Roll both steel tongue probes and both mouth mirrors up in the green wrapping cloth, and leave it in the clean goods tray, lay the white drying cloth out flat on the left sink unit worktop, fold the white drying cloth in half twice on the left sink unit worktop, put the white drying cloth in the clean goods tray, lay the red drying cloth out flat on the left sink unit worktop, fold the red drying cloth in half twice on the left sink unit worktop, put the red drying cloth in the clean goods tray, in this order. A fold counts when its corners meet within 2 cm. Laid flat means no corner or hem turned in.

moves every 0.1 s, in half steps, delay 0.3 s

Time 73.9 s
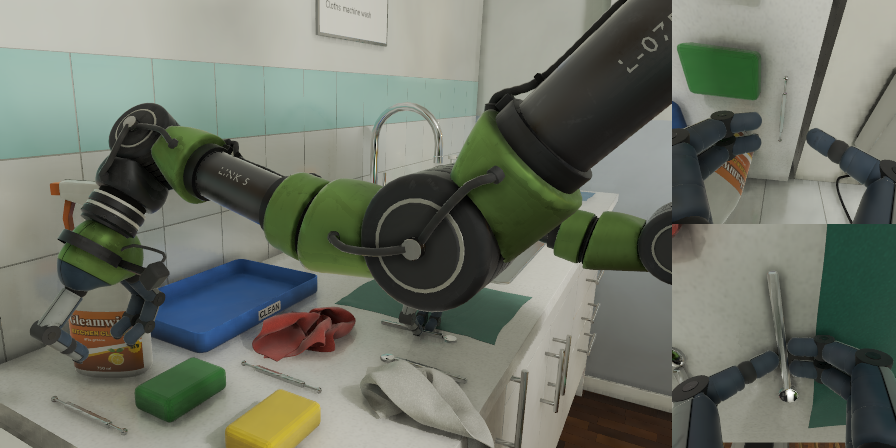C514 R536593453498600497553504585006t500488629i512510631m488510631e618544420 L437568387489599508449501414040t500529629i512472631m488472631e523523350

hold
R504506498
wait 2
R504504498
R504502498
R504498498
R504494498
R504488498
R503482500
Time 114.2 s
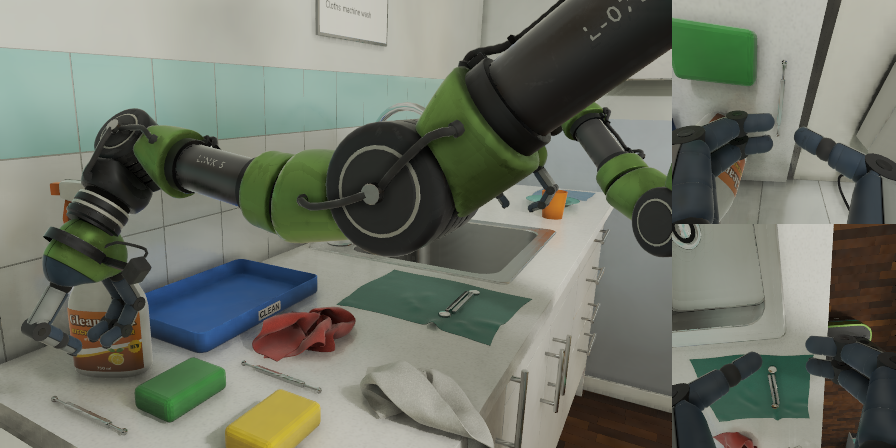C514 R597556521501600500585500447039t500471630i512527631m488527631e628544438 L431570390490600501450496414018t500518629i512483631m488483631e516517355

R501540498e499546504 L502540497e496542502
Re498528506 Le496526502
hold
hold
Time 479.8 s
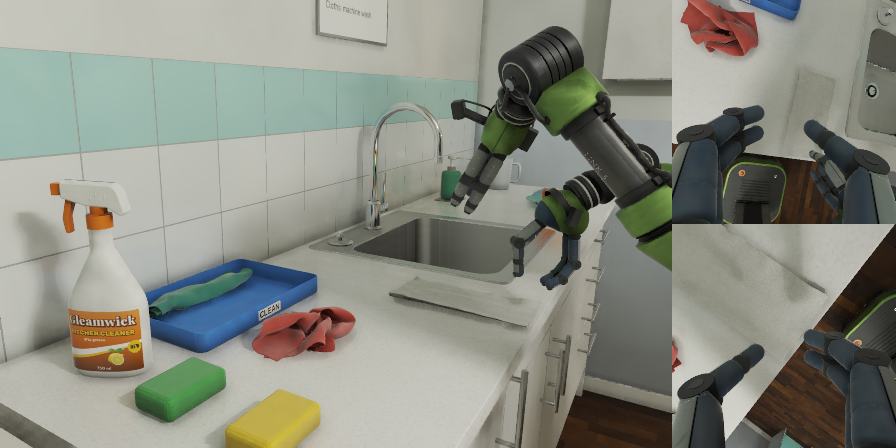C514 R589574473466594498594534504040t500471645i512528646m488528646e704555454 L553535454468588534542481588040t500529646i512472646m488472647e616547382

R504498498
R504498501 B500501500
R506500502 B501502500
R508500503 B501503500
R506500505 B501504500
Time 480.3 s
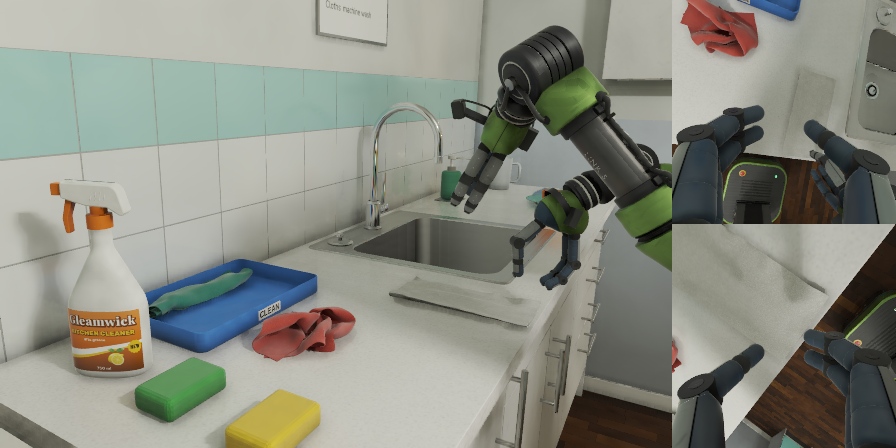C514 R589574472466594498594534504040t500471645i512528646m488528646e704555454 L553535454469588534543481588040t500529646i512472646m488472647e616546382

R509498507 B501504500
R512498507 B501505500
R515498510 B501506500
R516498512 B502508500
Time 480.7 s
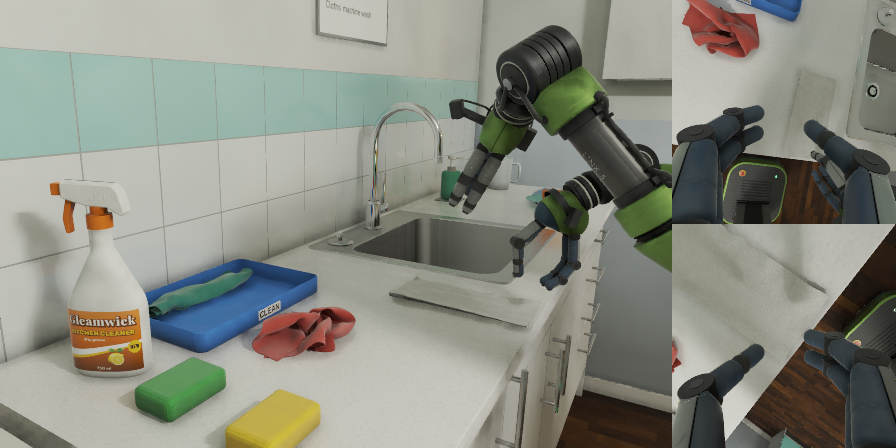C514 R589574472466594498594534504040t500471645i512528646m488528646e703555453 L552535453469588534543481588040t500529646i512472646m488472647e615546381

R516498512 B502508500
R516500515 B502509500
R519500518 B502510500
R522498517 B503510500
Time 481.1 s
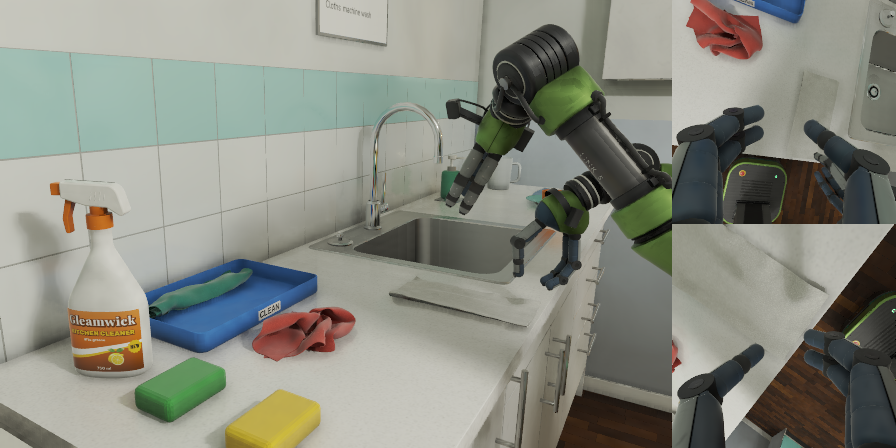C514 R589574472466594498594534504040t500471645i512528646m488528646e702555450 L550535451468588534543481588040t500529646i512472646m488472647e613546379

R524498519 B503511500
R524500521 B503512500
R525500523 B503512500
R527498524 B503513500
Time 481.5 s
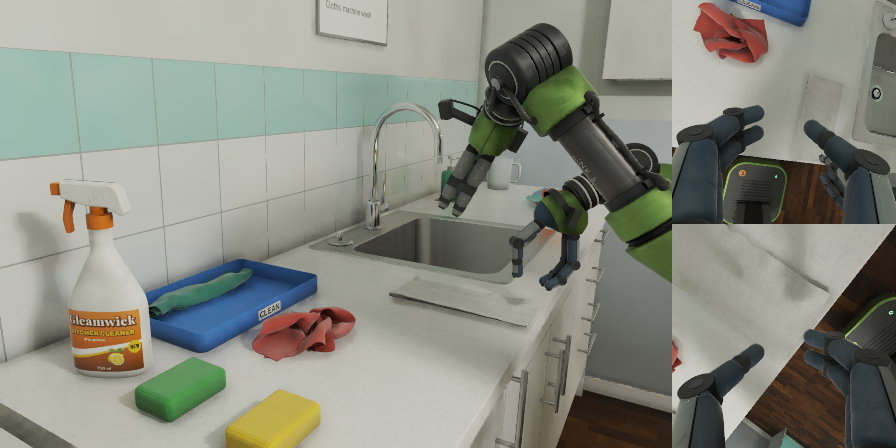C514 R588574472466594498594534504040t500471645i512528646m488528646e701556446 L547535448469588535543481588040t500529646i512472646m488472647e609546376

R529498525 B503514500
R530498526 B503514500
R530500526 B503514500
R530500529 B504515500
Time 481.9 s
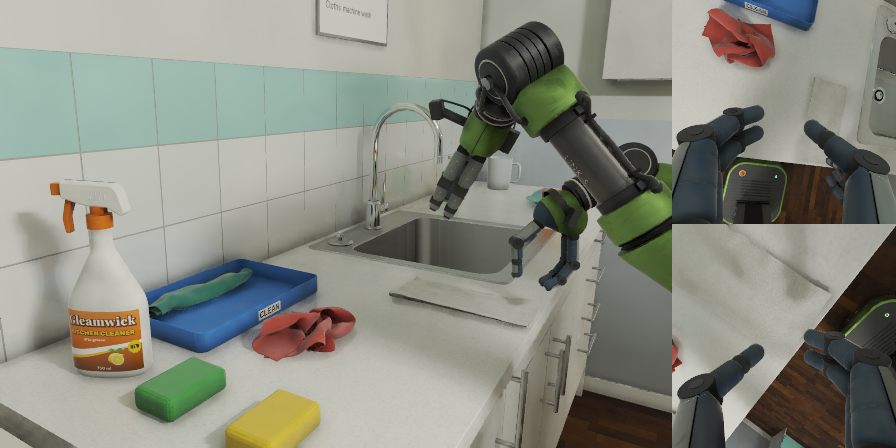C514 R588574472466594498594534504040t500471645i512528646m488528646e699556442 L543535444469588534543481588040t500529646i512472646m488472647e605546372

R532498528 B504516500
R533498529 B504516500
R533498529 B504516500
R535500530 B504516501
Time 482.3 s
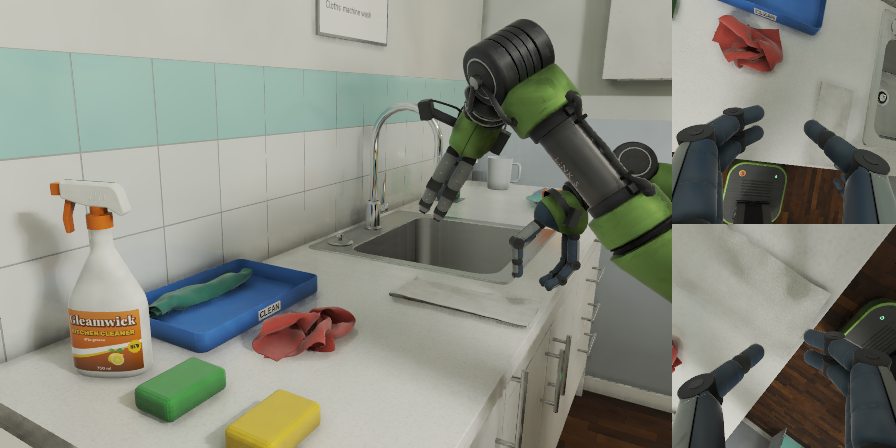C514 R588574472466594498594534504040t500471645i512528646m488528646e696556436 L538535439468588534543481588040t500529646i512472646m488472647e600546367

R534500532 B503516500
R534500532 B504517500
R535498533 B504517500
R534498532 B504517500
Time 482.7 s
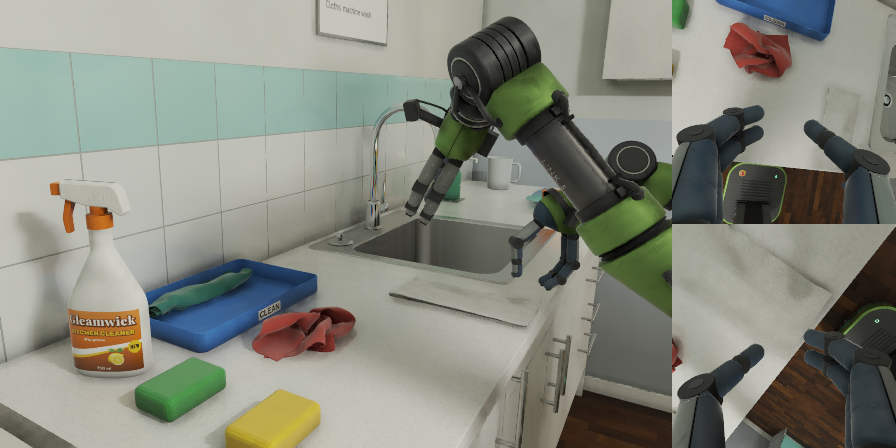C514 R588574472466594498594534504040t500471645i512528646m488528646e693555430 L532535434469588534542481588040t500529646i512472646m488472647e595546362

R535498530 B504517500
R536498531 B504517500
R536500531 B504516500
R534500532 B504516500
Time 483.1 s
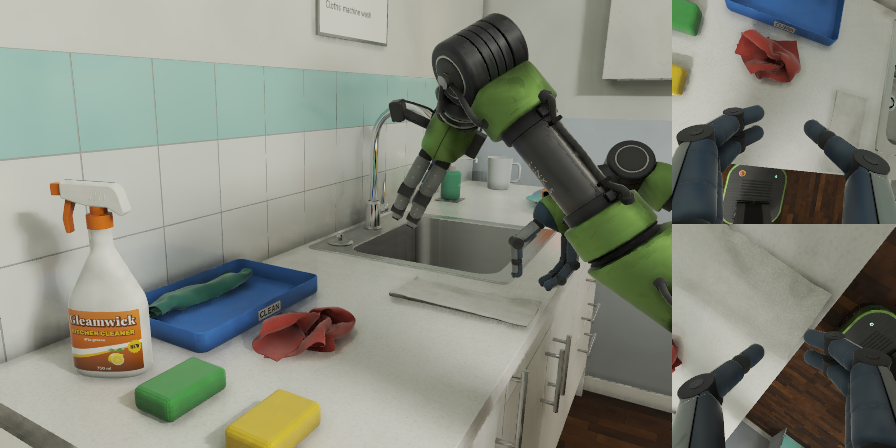C514 R588574472466594498594534504040t500471645i512528646m488528646e688555423 L527535429469588534543481588040t500529646i512472646m488472647e590546357

R534500532 B504516500
R532498530 B504516500
R533498529 B504516500
R533498529 B503515500
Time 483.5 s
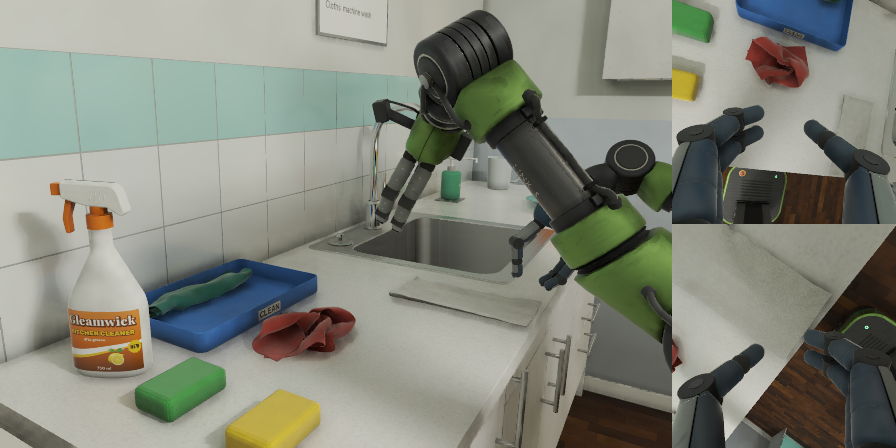C514 R588574472466594498594534504040t500471645i512528646m488528646e683555417 L522535424469588534543481588040t500529646i512472646m488472647e584546352

R532498528 B503515500
R532500528 B503515500
R530500526 B503514500
R529500525 B503513501
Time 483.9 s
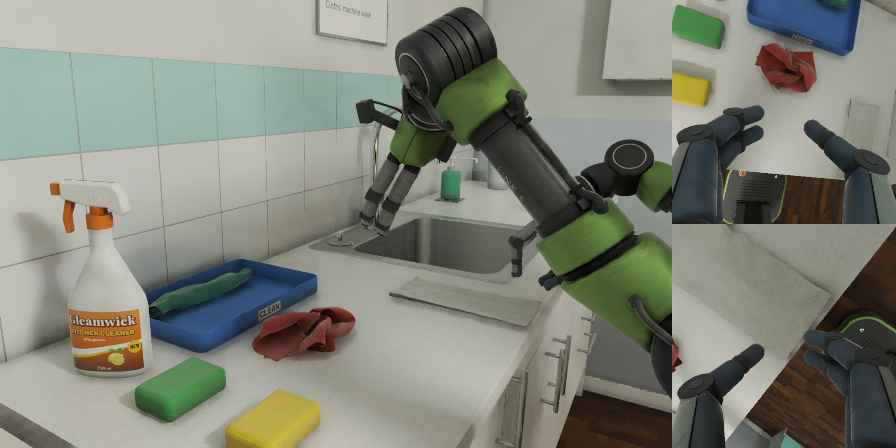C514 R588574472466594498594534504040t500471645i512528646m488528646e677555412 L516535419469588534542481588040t500529646i512472646m488472647e579546347

R527498524 B504513501
R525498523 B503512500
R523498523 B503511499
R524498521 B502511500
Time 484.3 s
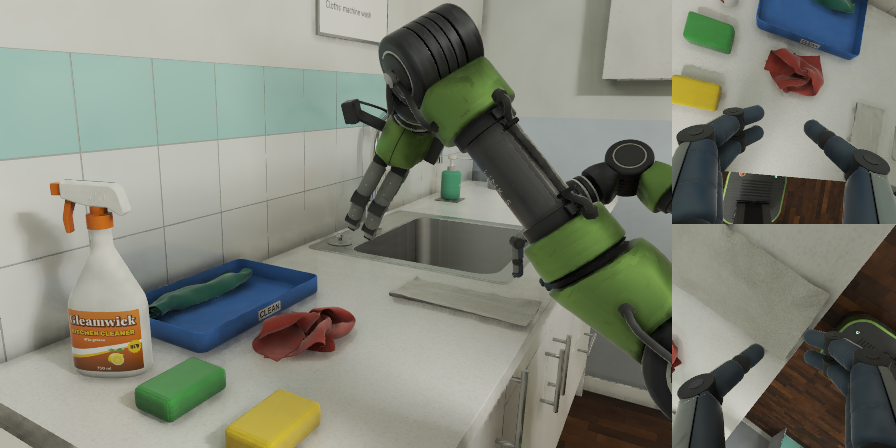C514 R588574472466594498594534504040t500471645i512528646m488528646e672555408 L512535414468588534542481589040t500529646i512472646m488472647e575546343

R525500520 B502510500
R522500517 B502509500
R520500516 B502508500
R516498515 B502508500
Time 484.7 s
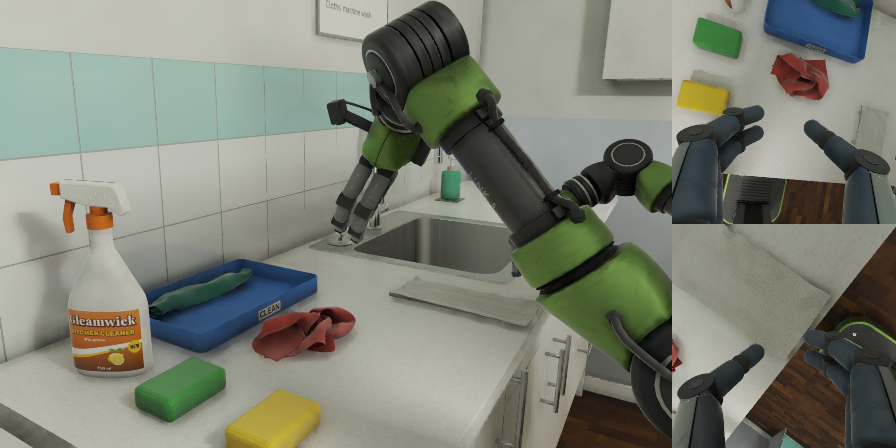C514 R588574472466594498594534504040t500471645i512528646m488528646e668555405 L508535411468588534542481588040t500529646i512472646m488472647e571546339

R514498514 B502507500
R514498511 B502506500
R513500510 B501505500
R512500507 B501504500
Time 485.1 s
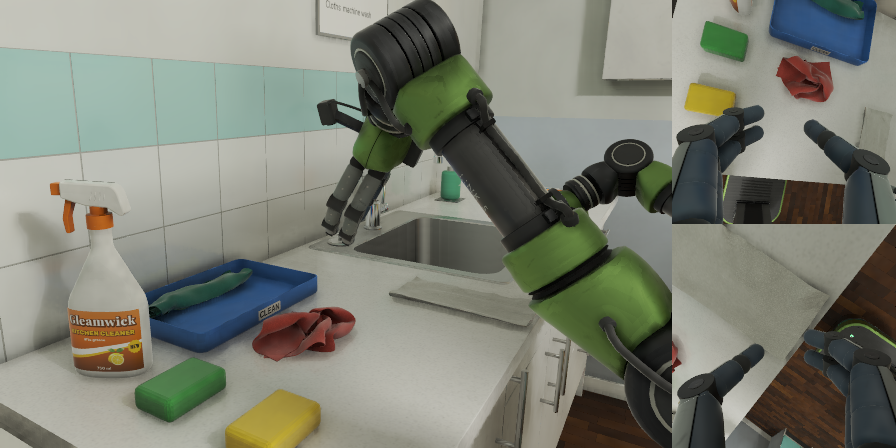C514 R589574473466594498594534504040t500471645i512528646m488528646e664555403 L506535409468588534542481588040t500529646i512472646m488472647e569546337

R509498505 B501503500
R508498503 B500502500
B500502500
hold
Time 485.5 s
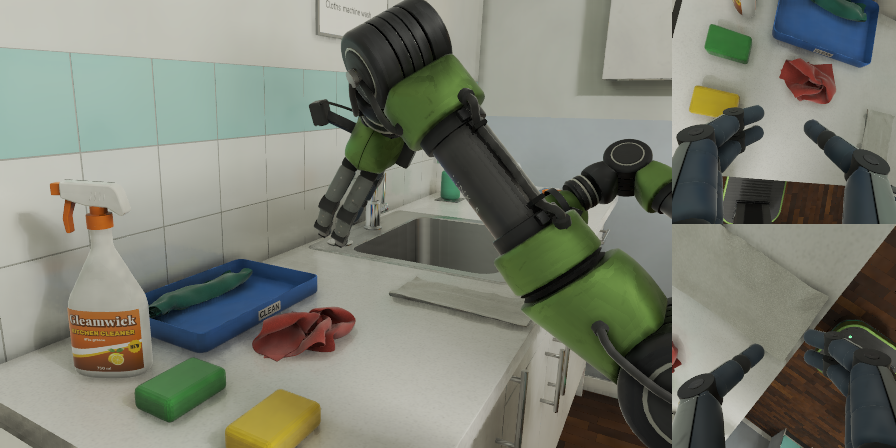C514 R589574473466594498594534504040t500471645i512528646m488528646e663555402 L504535407468588534542481588040t500529646i512472646m488472647e567546336

hold
hold
hold
R501504498500506500500t500495500i500505500m500505500
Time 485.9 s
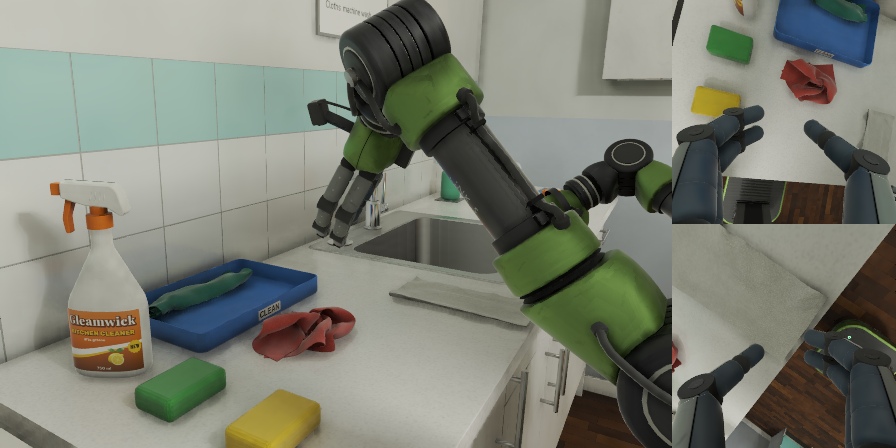C514 R589574473466594498594534504040t500471645i512528646m488528646e662555402 L504535407468588534542481588040t500529646i512472646m488472647e567546335

R501508496500514497500t500489500i500511500m500511500
R501516496500526497500
R499522494499534494500
R499526494499540494500
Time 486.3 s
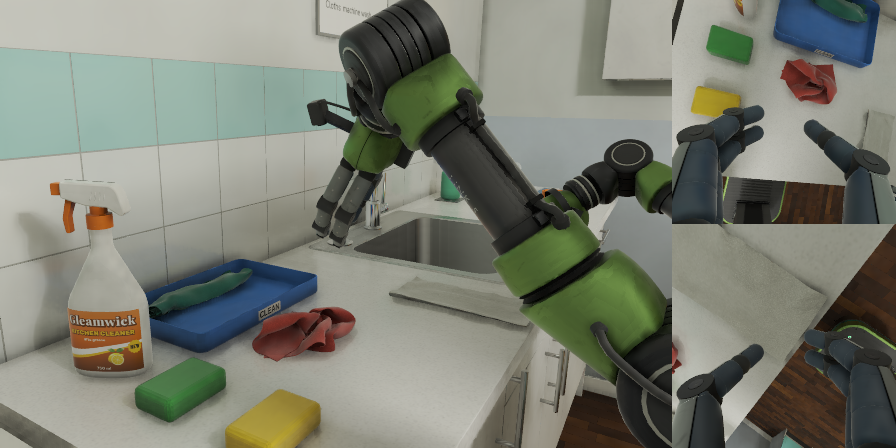C514 R589574473467594499594534501047t500467645i512532647m488531646e663555401 L504535407468588534542481588040t500529646i512472646m488472647e567546335

R499528494499542494500
R501528493499542494500
R499530494499542494500
R499530494499542494500
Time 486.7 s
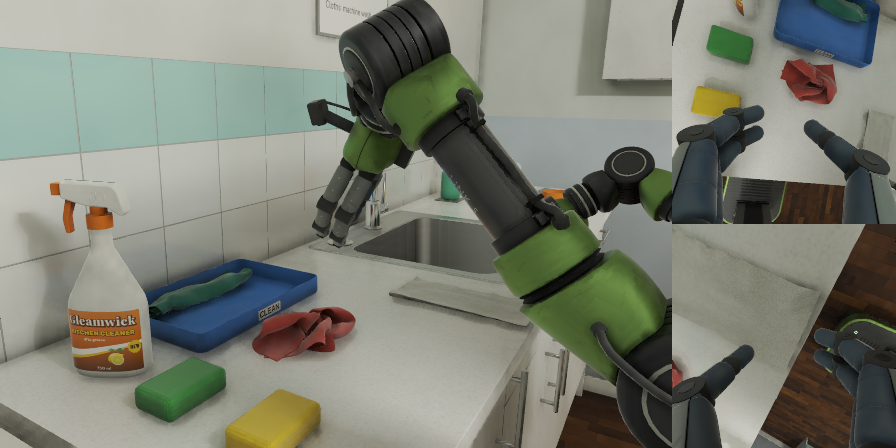C514 R589579472470595505594530482061t500461645i512539646m488538646e666555396 L504535407468588534542481588040t500529646i512472646m488472647e567546335

R499530494499542494500
R499530494501536496500
R498528496502528497500
R500528497503518500500
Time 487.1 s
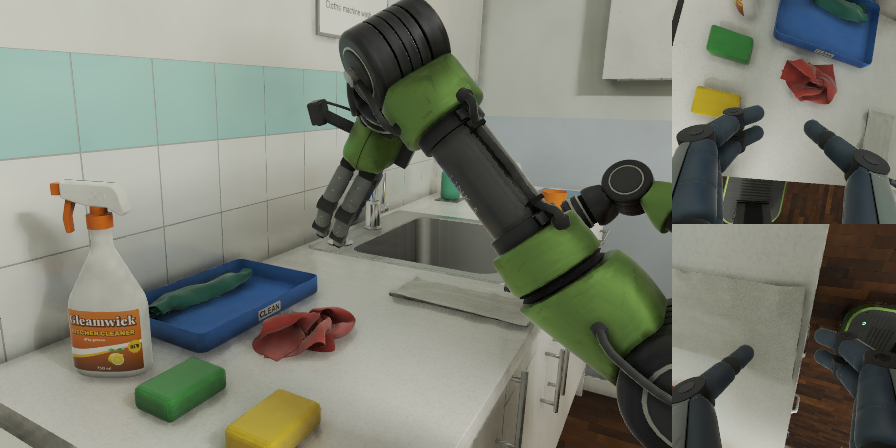C514 R589584472475596510588527460061t500460645i512539646m488538646e670554393 L504535407468588534542481588040t500529646i512472646m488472647e567546335

R500528497
R502526497
R501520498
R501512498
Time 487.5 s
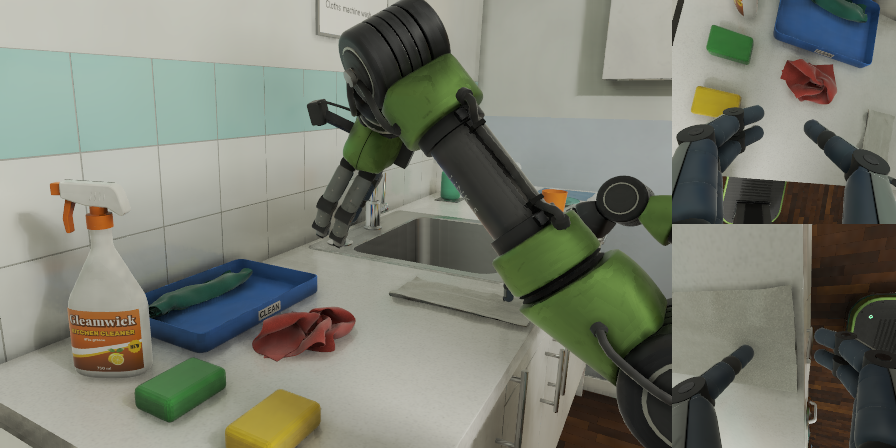C514 R588589472478597514582526449061t500460645i512539646m488538646e673554392 L504535407468588534542481588040t500529646i512472646m488472647e567546335

R501508498
R504504498500500503500t500504500i500497500m500497500
R505502497502500504500t500503500
R508502496503500505500i500498500m500498500
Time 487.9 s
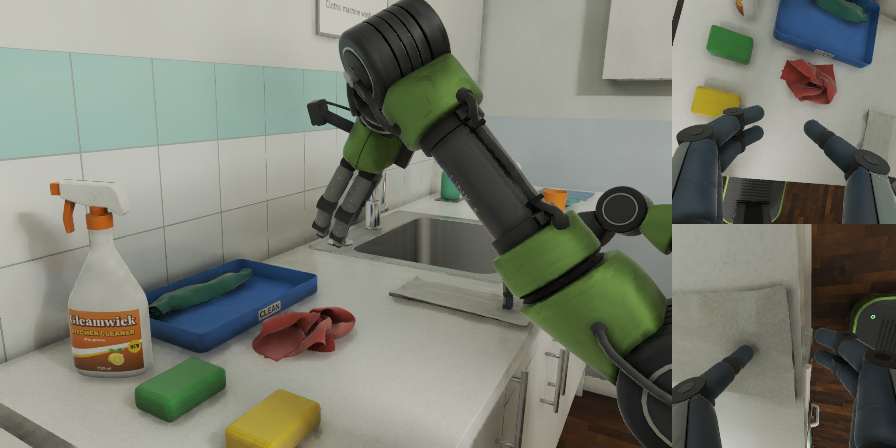C514 R588591471478596514582526449061t500460645i512539646m488538646e673554391 L504535407468588534542481588040t500529646i512472646m488472647e567546335

R509502495505500507500t500506500i500495500m500495500
R509502495504500508500t500501500i500499500m500499500
R508502493504500508500t500504500i500497500m500497500
R508500493505500507500t500503500i500497500m500497500
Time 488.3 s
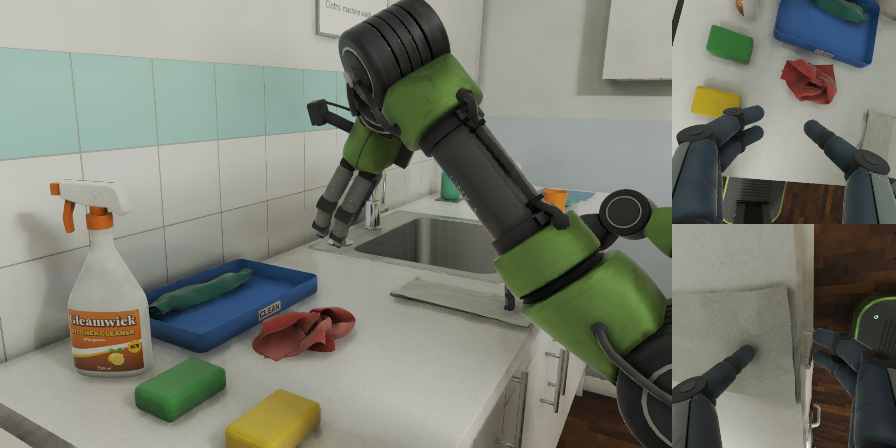C514 R589592471475596516581529449056t500463645i512536647m488536646e675553390 L504535407468588534542481588040t500529646i512472646m488472647e567546335

R508500493503500505500t500505500i500495500m500495500
R507498495503500505500t500505500i500495500
R505498497503500505500t500509500i500492500m500492500
R505498497t500505500i500495500m500495500
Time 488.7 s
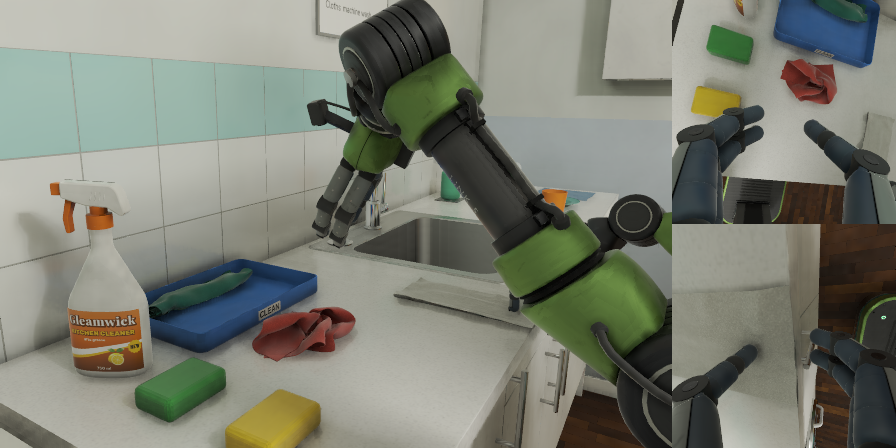C514 R590592470471594518580534450050t500466645i512532647m488532646e677552387 L504535407468588534542481588040t500529646i512472646m488472647e567546335

R505496497502500504500t500505500i500495500m500495500
Rt500505500i500496500m500496500
Rt500505500
Rt500504499
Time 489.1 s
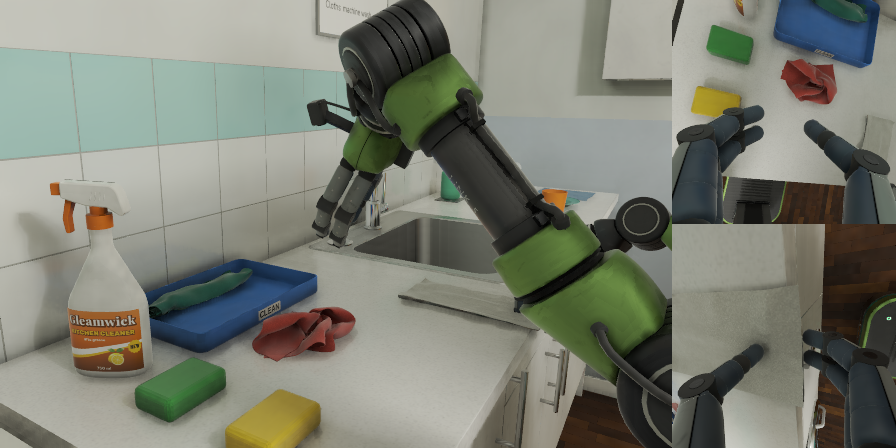C514 R591592470469593520579537451038t500471646i512526647m488526646e678552385 L504535407468588534542481588040t500529646i512472646m488472647e567546335

Rt500507498i500494499m500495499
Rt500510497i500492498m500492498
Rt500508498m500493498
Rm500496499
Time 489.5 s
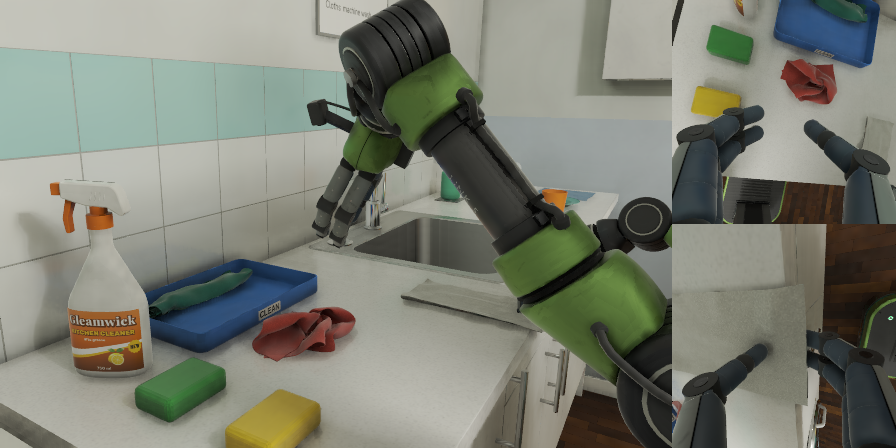C514 R591591470468593520579537451029t500476645i512522646m488522646e678551384 L504535407468588534542481588040t500529646i512472646m488472647e567546335

Rt500501500i500499500m500499500
Rt500499501i500501501m500501501
Rt500498501
Ri500502501m500502501
Rt500498501
hold
Rt500498501
hold
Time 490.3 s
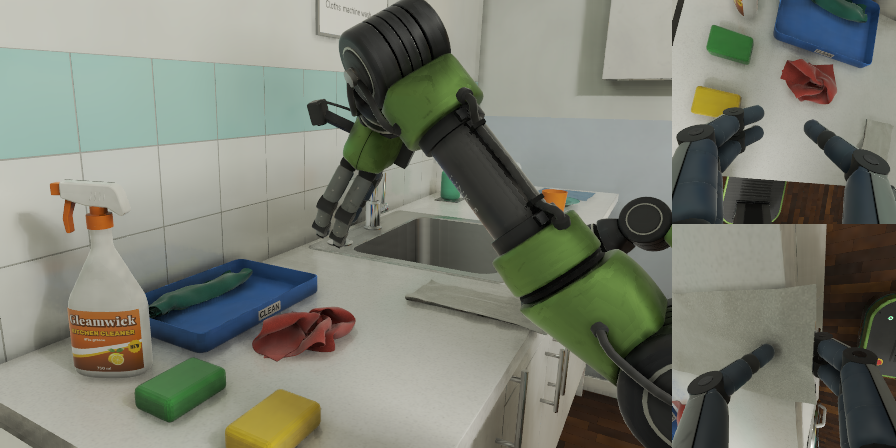C514 R591591470468593520579537451021t500480644i512518646m488518646e678551384 L504535407468588534542481588040t500529646i512472646m488472647e567546335

hold
Rm500501501
Ri500501501
Rt500499501
hold
hold
Rm500499500
Ri500499500
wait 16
R503502500500500497500
R503500500496500492500i500501500
R503498500493500487500m500501500
R505494497i500502500m500502500
R509490495497500495500t500504500i500497500m500497500
R513486493t500503499i500497499m500497499
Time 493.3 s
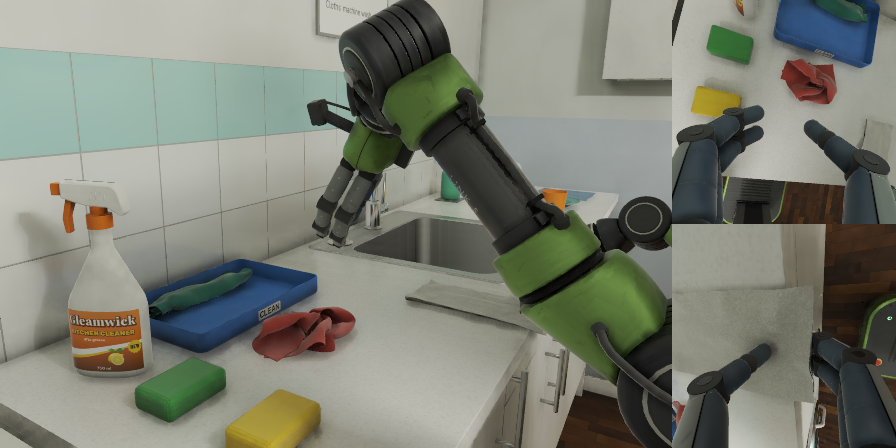C514 R591591470470594519579535450022t500479645i512518647m488518647e678552386 L504535407468588534542481588040t500529646i512472646m488472647e567546335

R515484491t500506498i500494498m500494498
R512484491t500509496i500491497m500492497
R509486492t500508497m500493498
R507490495502500501500i500495499
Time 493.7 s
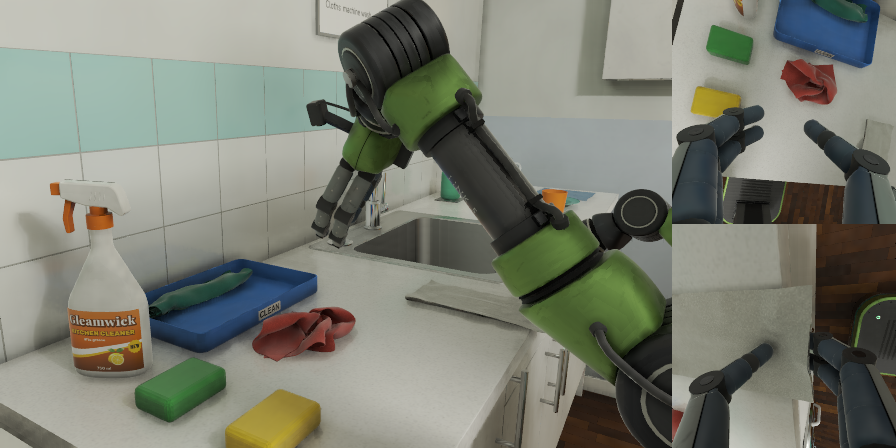C514 R592590469473595517580532450018t500482645i512517647m488517646e678552385 L504535407468588534542481588040t500529646i512472646m488472647e567546335

R505492497502500504500t500503500i500497500m500497500
R504494498t500502500i500498500m500498500
R504496498502500504500t500502500i500498500m500498500
Rt500502500i500497500m500497500
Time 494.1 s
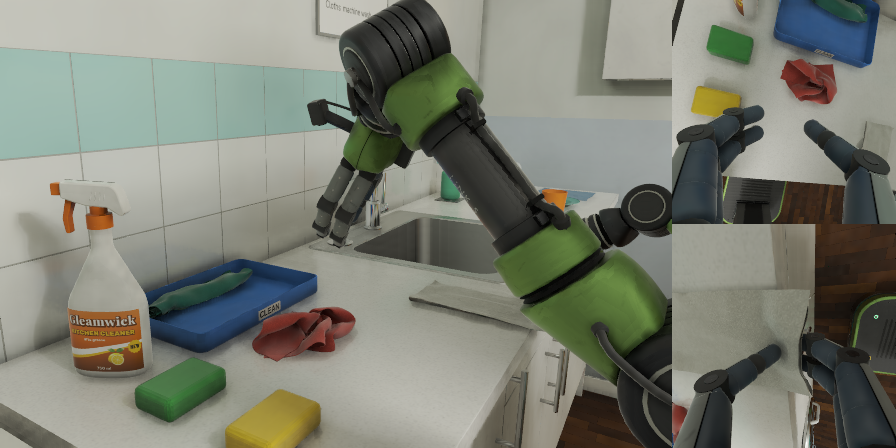C514 R593588468473595517580532450003t500490642i512509644m488510644e679551384 L504535407468588534542481588040t500529646i512472646m488472647e567546335

Rt500502500
Rt500503500m500497500
Rt500504499i500497499m500497499
hold
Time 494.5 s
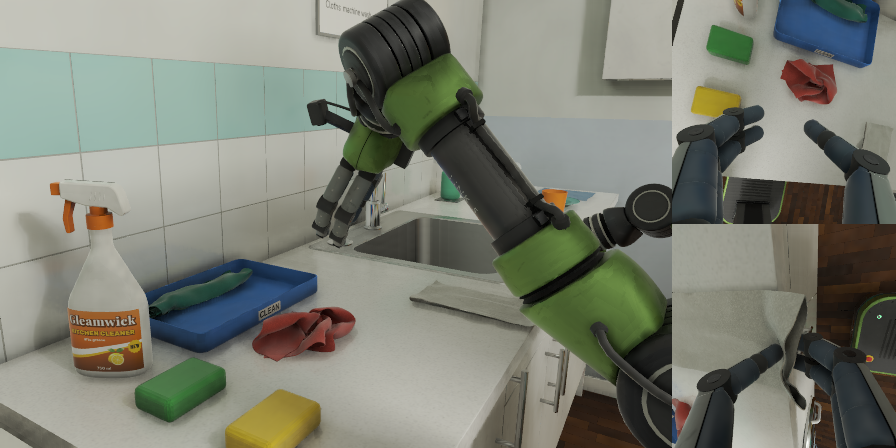C514 R594587468471594518580534450000t500491642i512507645m488508644e679551383 L504535407468588534542481588040t500529646i512472646m488472647e567546335

Rt500504499i500496499m500496499
hold
hold
Rt500504499i500496499m500496499
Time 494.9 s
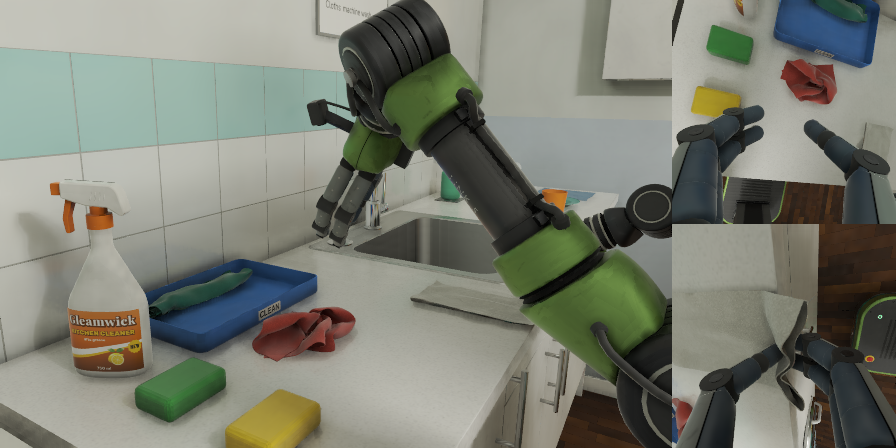C514 R594587468471594518580534450000t500492643i512507645m488507645e679551383 L504535407468588534542481588040t500529646i512472646m488472647e567546335

R500498500t500505498
R496490502500500497500i500495498
R491482505497498495500m500495498
R484468510493498489500
R479460514490496484500
R471454518487496477500
R468452521485494473500
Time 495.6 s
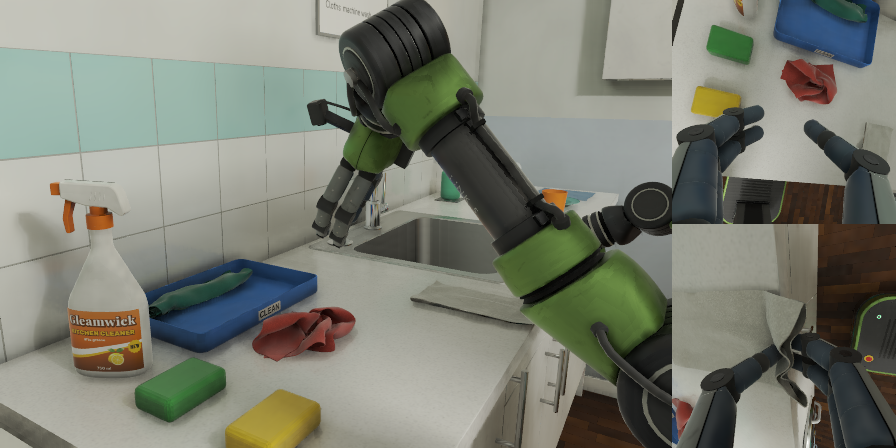C514 R593586468473595517581532450000t500492643i512506645m488506645e677552386 L504535407468588534542481588040t500529646i512472646m488472647e567546335

R463450524484494469500
R463450524482492468500
R459454526482494465500
R457460525480494464500
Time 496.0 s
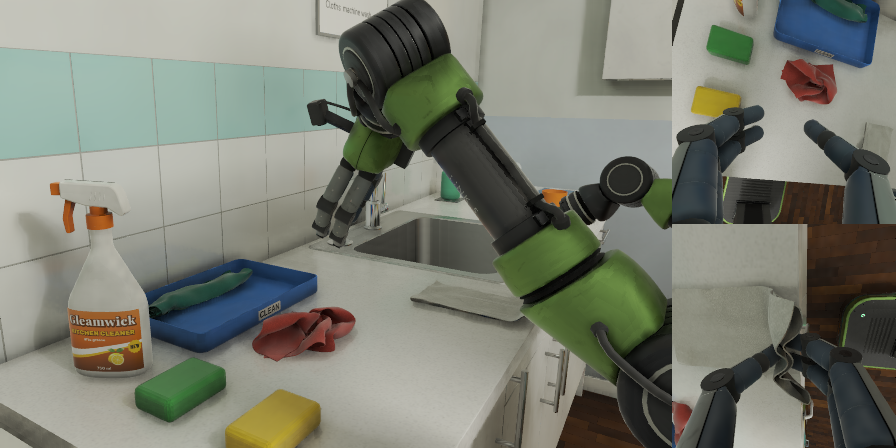C514 R588579471484598510585519451000t500492643i512506645m488506645e666555399 L504535407468588534542481588040t500529646i512472646m488472647e567546335

R456466526480496461500
R455470528480496461500
R452478528480498461500
R451488530480498461500
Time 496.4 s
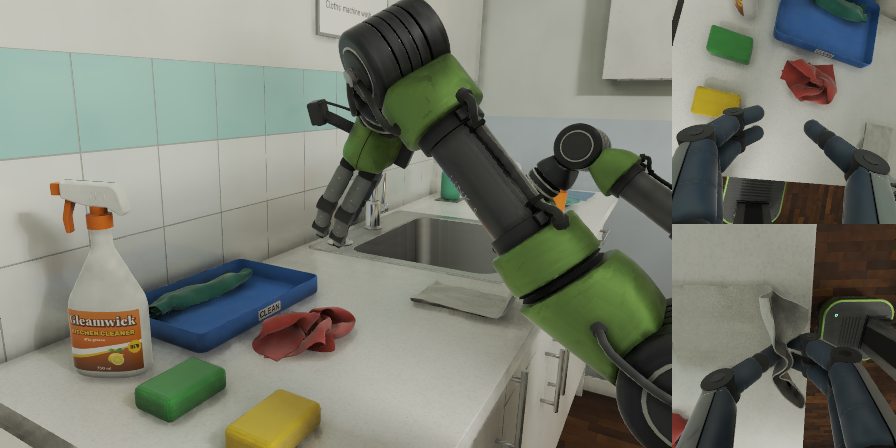C514 R582572476503600499588496453000t500492643i512506645m488506645e649554416 L504535407468588534542481588040t500529646i512472646m488472647e567546335

R452498528480498461500
R455506528481500462500
R457516525485500468500
R463524521488500473500
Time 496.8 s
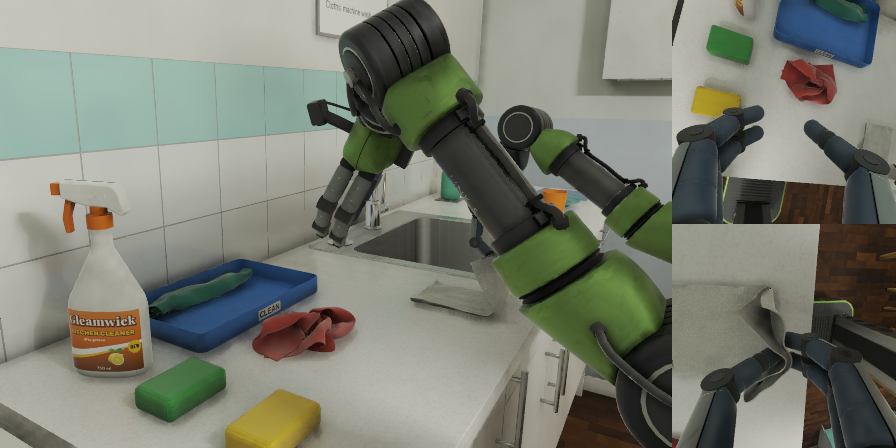C514 R575570480525596487585471456000t500492643i512506645m488506645e632548430 L504535407468588534542481588040t500529646i512472646m488472647e567547335

R467530520489500479500
R470532519491500480500
R474530517492500484500
R477524513494500488500
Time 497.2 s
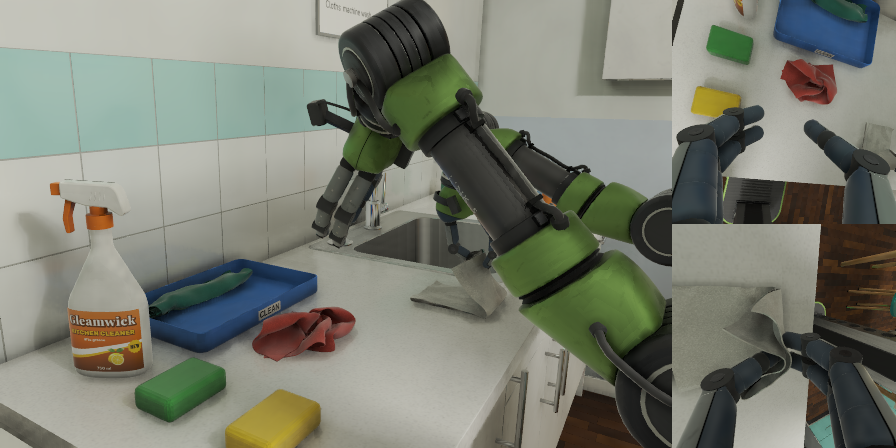C514 R568572485543588478578452460000t500492643i512506645m488506645e621540438 L504535407468588534542481588040t500529646i512472646m488472647e567547335

hold
hold
hold
hold
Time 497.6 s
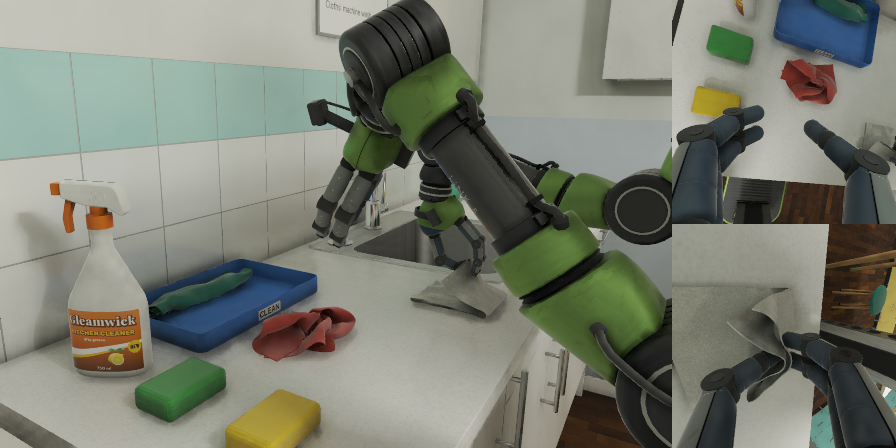C514 R564577487551582474573443462000t500492643i512506645m488506645e615535442 L504535407468588534542481588040t500529646i512472646m488472647e567547335

hold
hold
hold
hold
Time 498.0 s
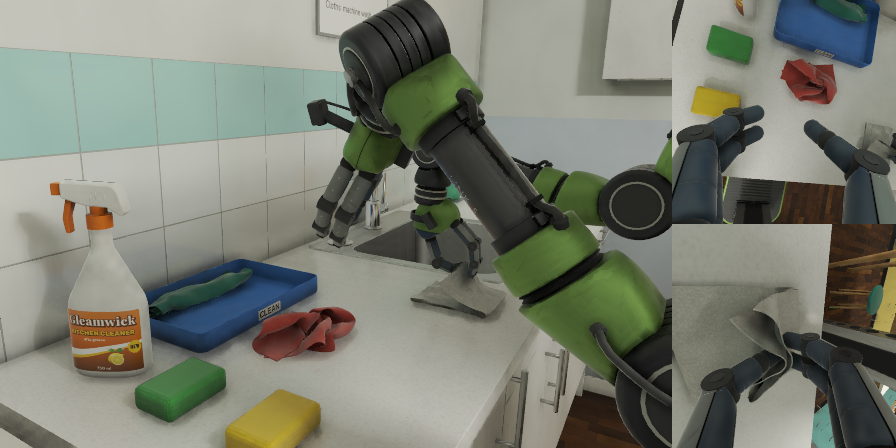C514 R563577488551582474573443463000t500492643i512506645m488506645e615535442 L504535407468588534542481588040t500529646i512472646m488472647e567547335

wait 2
R500498500
R495498503
R487500507500500497500
R481500511
R477502513500500497500
R476502514498500499500
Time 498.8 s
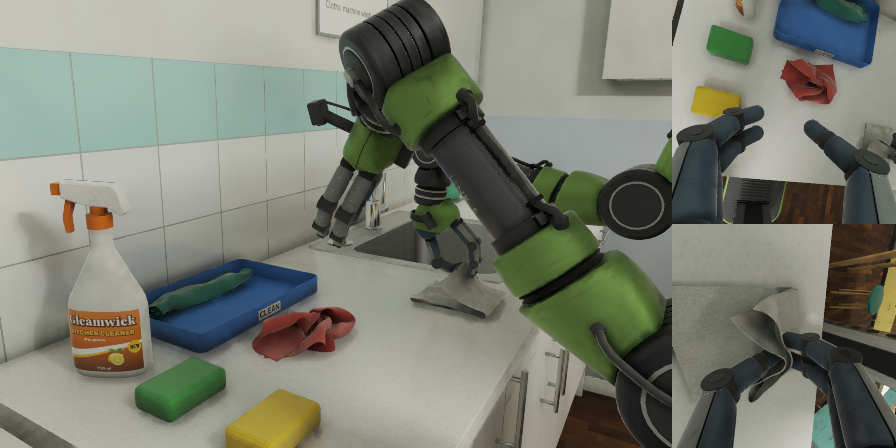C514 R563578488551582474573443463000t500492643i512506645m488506645e614534443 L504535407468588534542481588040t500529646i512472646m488472647e567547335

R476500514498500499500
R476500514
R480500512500500497500
R485500509
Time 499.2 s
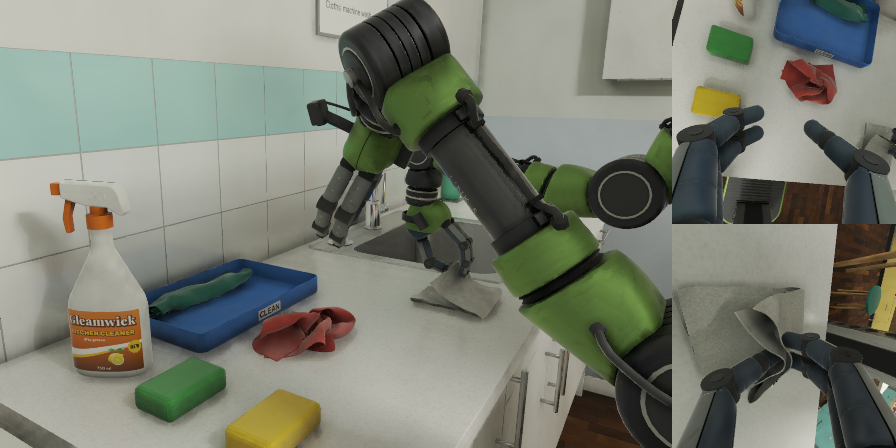C514 R559578490552581473572441463000t500492643i512506645m488506645e610530446 L504535407468588534542481588040t500529646i512472646m488472647e567547335

R492500504
hold
hold
hold
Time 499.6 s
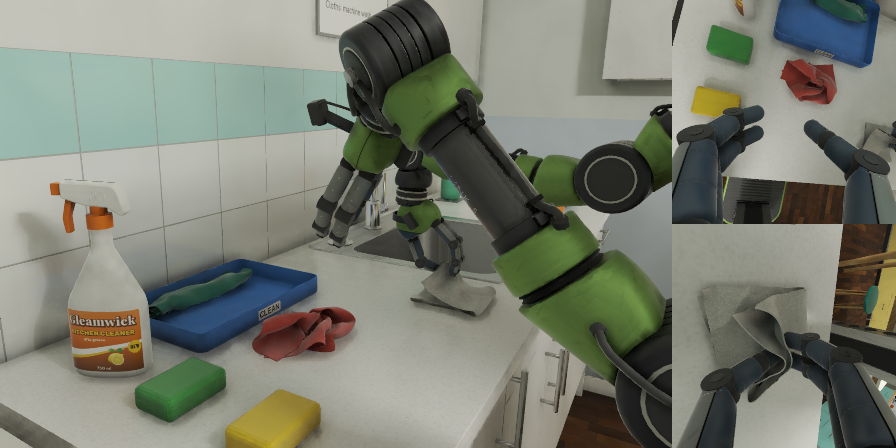C514 R556578493554580472571440463000t500492643i512506645m488506645e606526448 L504535407468588534542481588040t500529646i512472646m488472647e567547335

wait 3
R500502500
R499506502
R498512503498500499500
R495518503
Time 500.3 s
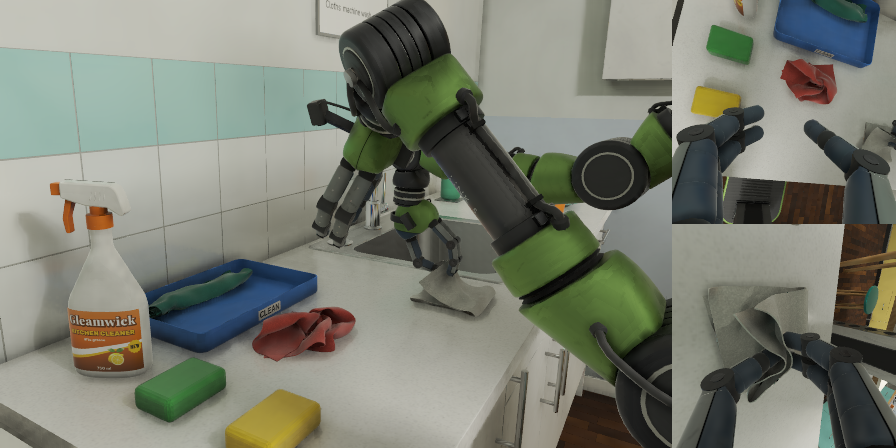C514 R555579493554580473571440463000t500492643i512506645m488506645e606525448 L504535407468588534542481588040t500529646i512472646m488472647e567547335

R495522503
R493522502
R496520502500500500500
R497518500
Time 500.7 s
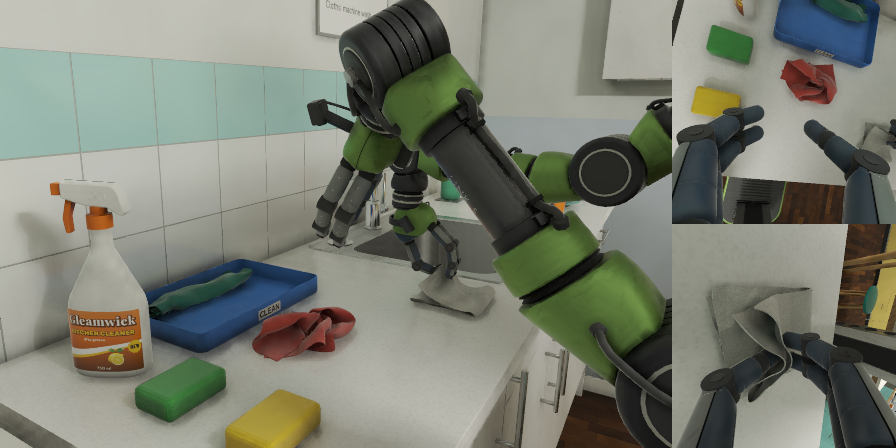C514 R554581493554579472570439464000t500492643i512506645m488506645e605523449 L504535407468588534542481588040t500529646i512472646m488472647e567547335

R497516500
R497516500
R499514502
R500510500
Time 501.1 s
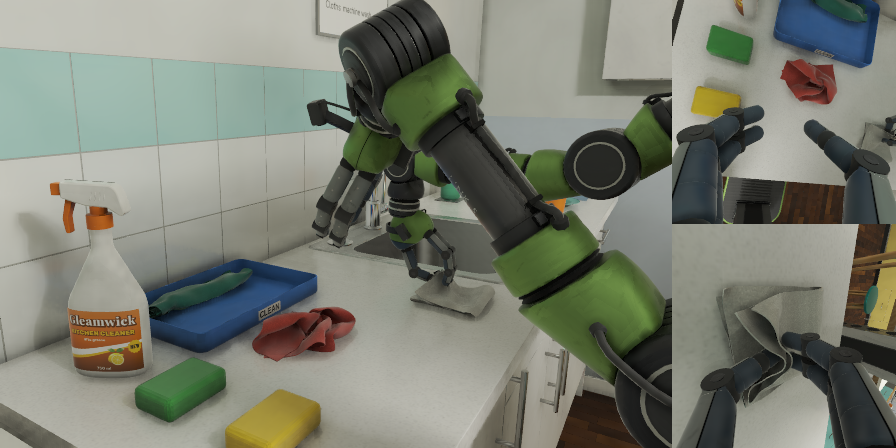C514 R553585494554579472570439464000t500492643i512506645m488506645e603521450 L504535407468588534542481588040t500529646i512472646m488472647e567547335

R503500500t500502499i500498499m500499499
R500490500t500496501i500504500m500504500
R499486502503500502500t500487502i500513501m500513501
R498486503505500507500t500492502i500509501m500508501
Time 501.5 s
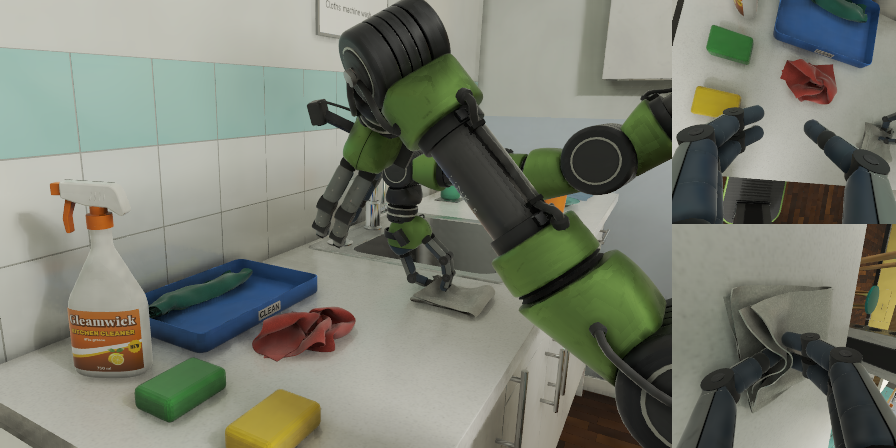C514 R553587494555579472570439464000t500492643i512506645m488506645e603520451 L504535407468588534542481588040t500529646i512472646m488472647e567547335

R493488505506500512500t500487501i500514501m500514501
R492490507509500517500t500495501i500505501m500505501
R488492509511500521500t500489500i500512500m500512500
R487494510513500526500t500496500i500504500m500504500
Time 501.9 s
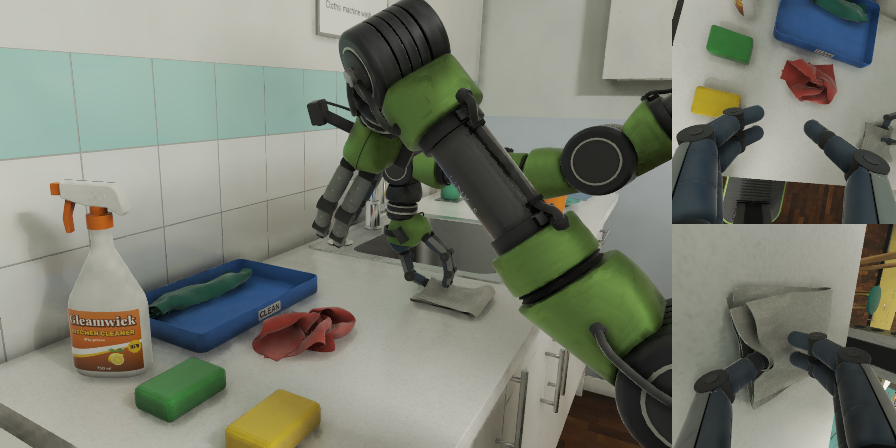C514 R552585495553581473572441463015t500483645i512515646m488515646e604522450 L504535407468588534542481588040t500529646i512472646m488472647e567547335

R486494512513500528500t500490500i500511500m500511500
R487494510514500531500i500507500m500507500
R488486509517500534500
R492474507519500538500
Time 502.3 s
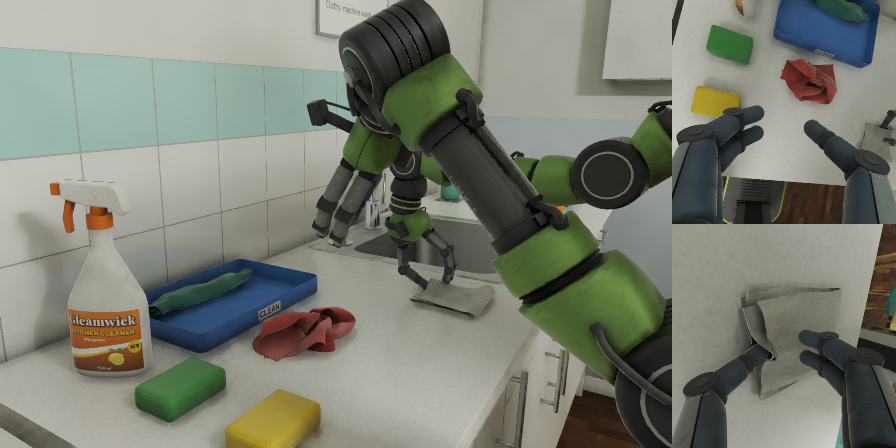C514 R550585497543588478578452460033t500474645i512525646m488525646e608528447 L504535407469588534542481588040t500529646i512472646m488472647e567547335

R504456498519500538500
R517442491520500539500
R533436478519500538500
R546438470519500538500
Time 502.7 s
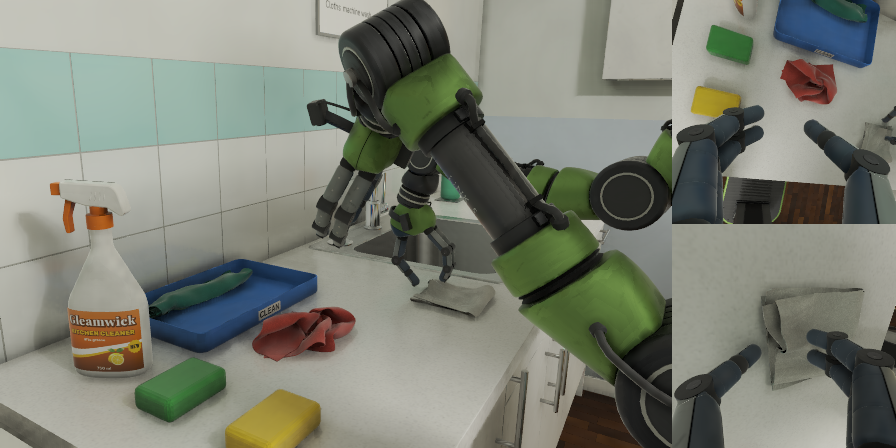C514 R547582499525596487585472456046t500468645i512531647m488531646e616536442 L504535407469588534542481588040t500529646i512472646m488472647e567547335

R550448468517500534500
R548462469515500530500
R533478478509500520500
hold
